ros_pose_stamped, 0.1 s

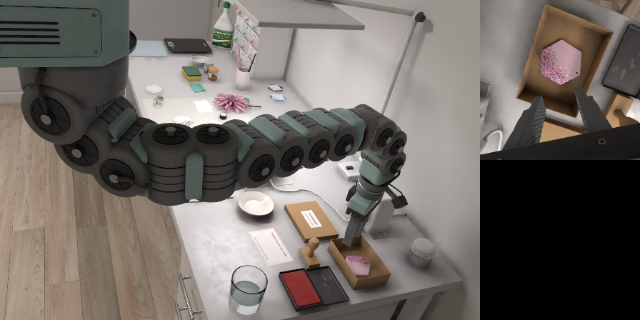R 762 5 76, 0 -1 -100, -85 -53 0, 43. Base. Camera 83 -659 851, 36 75 -56, 93 -34 14
pose: {position: {x: 0.7623, y: 0.0047, z: 0.0756}, orientation: {x: 0.874, y: -0.486, z: 0.002, w: 0.003}}
gripper: {position: 0.0430}
base: {forward: 0.0000, left: 0.0000, turn_left: 0.000}

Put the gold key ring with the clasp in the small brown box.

pose: {position: {x: 0.7620, y: 0.0051, z: 0.0757}, orientation: {x: 0.874, y: -0.485, z: 0.001, w: 0.003}}
base: {forward: -0.0057, left: 0.0078, turn_left: 0.000}
